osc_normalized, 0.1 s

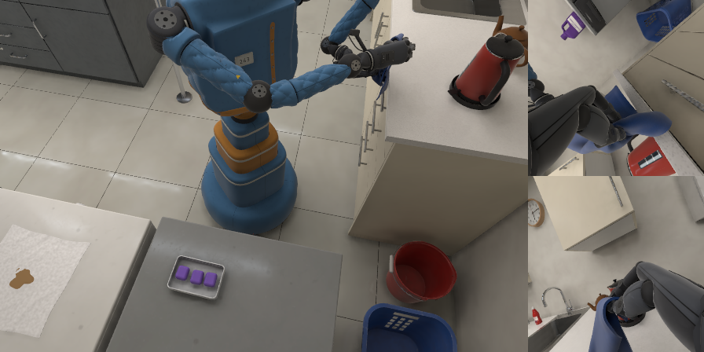R 375 401 1174, -37 87 -31, 79 48 40, 0, tips 17 37 125, 24 51 125, 6 52 125, -13 48 121. L 262 461 946, 71 71 3, -71 71 0, 4, tips 17 -31 125, 24 -51 125, 6 -52 126, -13 -48 121. Camera 939 -480 1888, -45 28 -85, 54 84 -1

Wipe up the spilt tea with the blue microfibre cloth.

[0.000, -0.001, -0.033, 0.000, 0.000, 0.000, 0.99, 0.000, 0.000, 0.000, 0.000, 0.000, 0.000, 0.000, 0.000, 0.000, 0.000, 0.000, 0.000, 0.040, 0.012, -0.040, 0.000, 0.000, 0.000, 1.00, 0.000, 0.000, 0.000, 0.000, 0.000, 0.000, 0.000, 0.000, 0.000, 0.000, 0.000, 0.000]
